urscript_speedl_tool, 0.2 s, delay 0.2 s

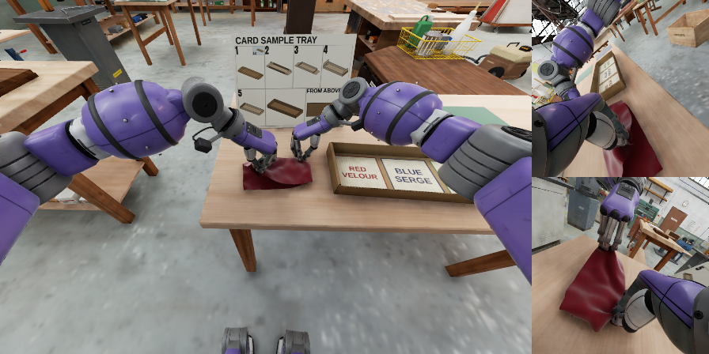R 114 413 409, -5 99 -13, -99 -4 12, 0, tips 15 37 124, 21 48 125, 6 48 126, -12 47 122. L -13 362 318, -1 100 7, -100 0 -7, 0, tips 13 -41 125, 21 -47 125, 6 -50 125, -12 -47 122. Base. Camera 1274, 0 78 62, 100 0 0

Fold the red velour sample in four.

speedl(in_tool([0.000, 0.000, 0.000, 0.00, 0.00, 0.00]), a=5) # right
rq_move(255) # right
set_thumb([0.000, 0.000, 0.000]) # right
set_index([0.000, 0.000, 0.000]) # right
set_middle([0.000, 0.000, 0.000]) # right
set_ring([0.000, 0.000, 0.000]) # right
speedl(in_tool([0.032, 0.012, 0.087, 0.00, 0.00, 0.00]), a=5) # left
rq_move(255) # left
set_thumb([0.000, 0.000, 0.000]) # left
set_index([0.000, 0.000, 0.000]) # left
set_middle([0.000, 0.000, 0.000]) # left
set_ring([0.000, 0.000, 0.000]) # left
set_base([0.000, 0.000, 0.00])
